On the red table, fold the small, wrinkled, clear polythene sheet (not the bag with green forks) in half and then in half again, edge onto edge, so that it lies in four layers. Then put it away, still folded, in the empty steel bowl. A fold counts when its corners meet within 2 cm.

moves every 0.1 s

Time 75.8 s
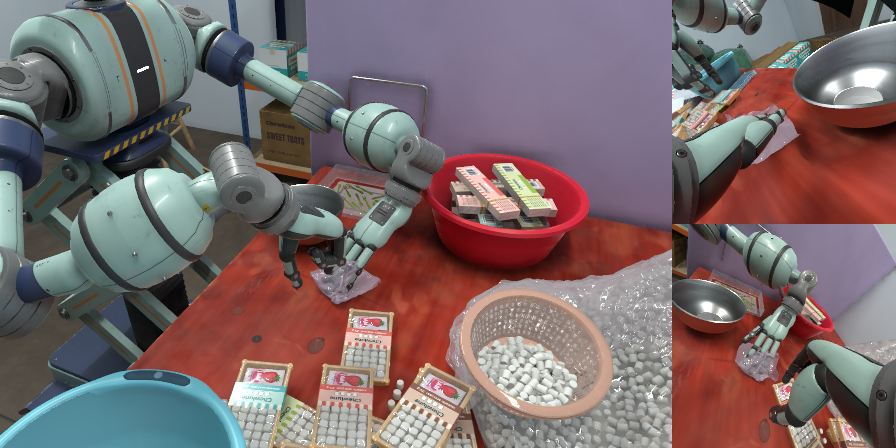C534 R493618394500600499582500557023t515520625i515573625m507544575r490540566e399599365 L515645433502600509573493568030t555396575i526356597m505346601r482355597e488598510

R502499503500506500500t500504499i500498500 Lm499507507
R505500506500514500500t500508498i501493499m500500498r500500498
R507500509500518500500t500501500i500499500m499500500r500500499
R507500509500519500500t500497501
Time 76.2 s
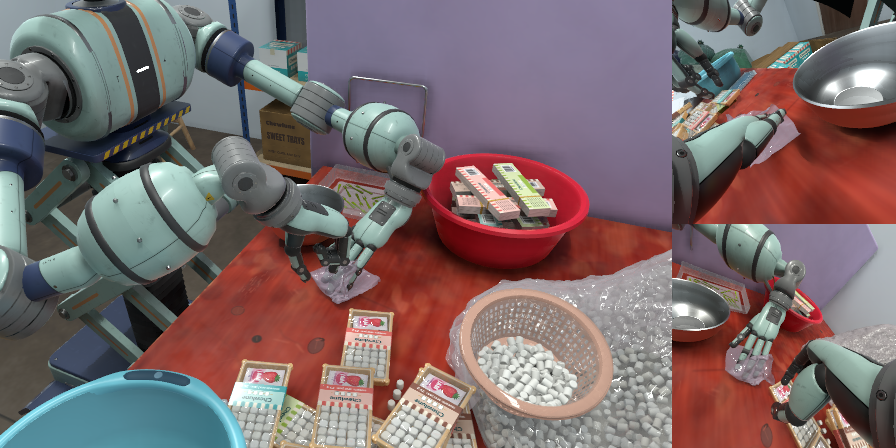C534 R495618397499600500592501540017t515525624i515570625m506543574r490540565e400600365 L515645433502600509573493568030t555396575i526356597m504346601r482355597e488598510

R507500509500519500500t500496501m500500501r500500501 Lm499507507
R507501508500519499500
R507501509500519499500
R506501509500519500500 Lm499507508
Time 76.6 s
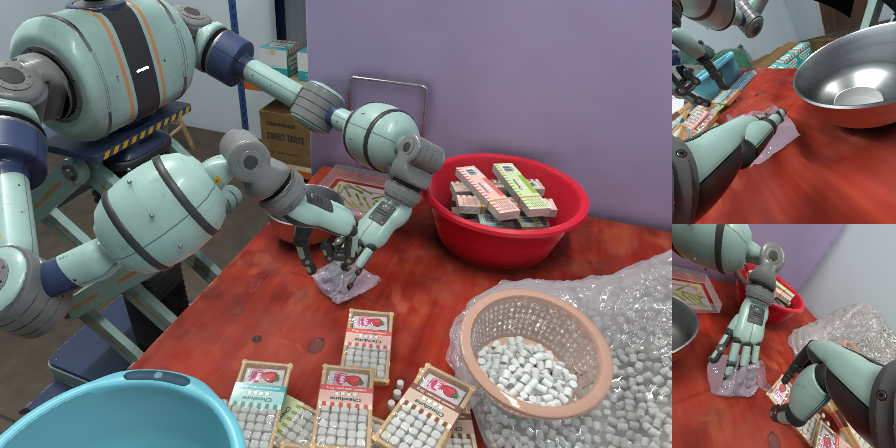C534 R498619400500600500599500512021t515522625i515572625m506543574r490540566e403601367 L515645433502600509573493568029t555396575i526356597m504347601r482355597e488598510

R507500509500520500500
R507500509500519500500
R507501508500519500500
R506503508500519500500
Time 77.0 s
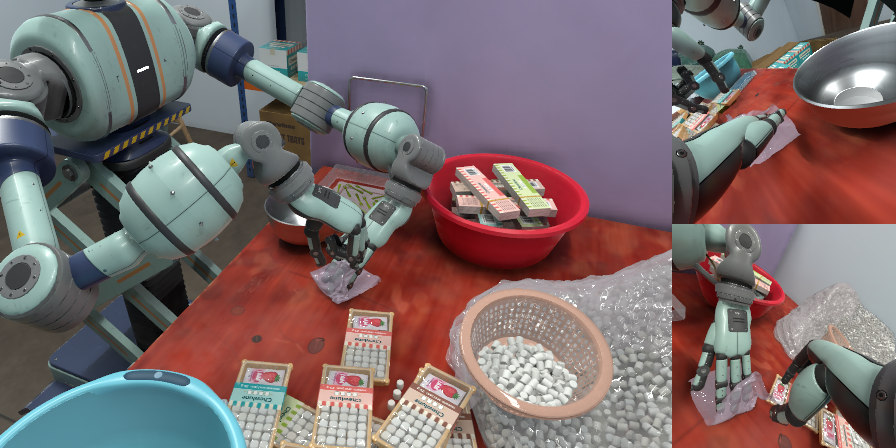C534 R502619404500600500599500483021t515522625i515572625m506543574r490540566e409603371 L515645433501600508573493568030t555396575i526356597m504347602r482355597e488598510

R506506508500519500500
R506507507500519500500
R505509506500519500500
R504510506500518500500
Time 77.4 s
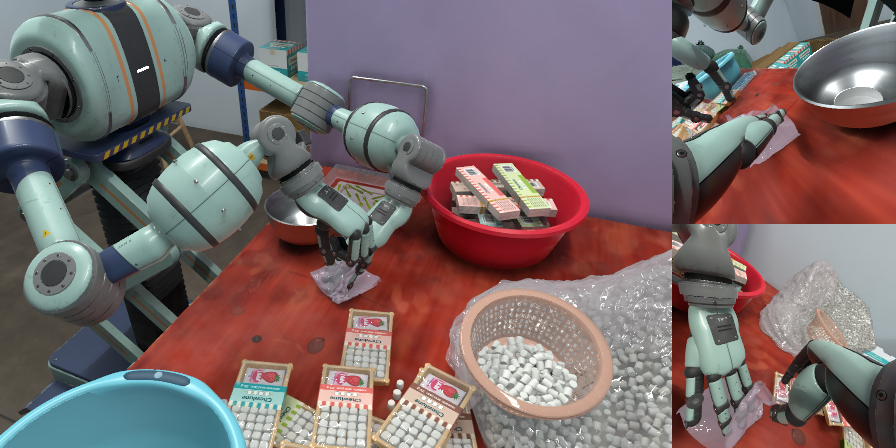C534 R504623406500600501590501456021t515522625i515572625m506543574r490540566e415606376 L515645433501600508573493568030t555396575i526356597m504347602r482355597e488598510

R503507504500513500500
hold
hold
hold
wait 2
